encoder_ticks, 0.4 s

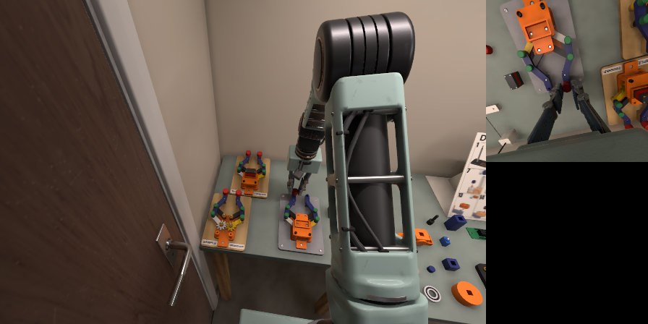R joints -13 43 -12 104 14 35 -7, 520 32 869, 0 0 -100, 0 100 0, 21. Torso joints 400. Base. Camera -1 146 1536, 68 10 -73, 14 -99 0
1902,2532,1916,3231,2203,2443,1967,21,400,0,0,2048

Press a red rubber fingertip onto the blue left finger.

1903,2540,1918,3229,2205,2436,1967,13,400,0,0,2048
